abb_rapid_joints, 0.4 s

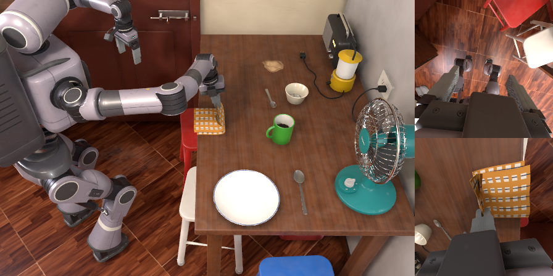R joints 105 52 -117 84 -92 74 -13, 533 -390 100, 16 -17 -97, -69 68 -23, 3. L joints 100 7 -85 88 100 -96 82, 403 -11 205, 0 0 -100, 0 -100 0, 94. Torso joints 302. Camera -295 -1172 1166, 47 47 -75, 71 -70 0
T_ROB_R: MoveAbsJ [105.3,51.7,-116.8,84.1,-92.5,73.5,-12.8], vmax, fine, tool0;
T_ROB_R: g_MoveTo 2.8;
T_ROB_L: MoveAbsJ [100.4,7.2,-85.2,87.8,100.2,-96.4,81.7], vmax, fine, tool0;
T_ROB_L: g_MoveTo 94.0;
Set_torso [302.1];

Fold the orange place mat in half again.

T_ROB_R: MoveAbsJ [106.8,53.0,-122.5,104.8,-115.6,73.7,11.7], vmax, fine, tool0;
T_ROB_R: g_MoveTo 0.0;
